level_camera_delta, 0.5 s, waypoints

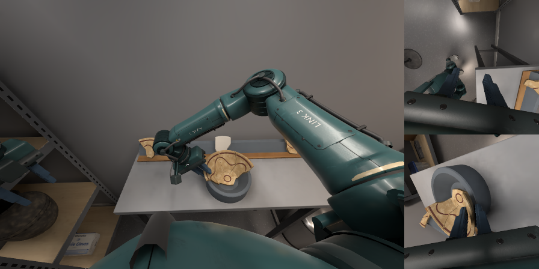R 14 455 288, 61 79 2, -79 61 -6, 16. L -406 322 155, 1 100 0, 25 0 97, 47. Base. Head -15 42. Camera 534, 0 67 74, 100 0 0

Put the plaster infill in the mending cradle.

R497493500500500500516 B500500500 E500499
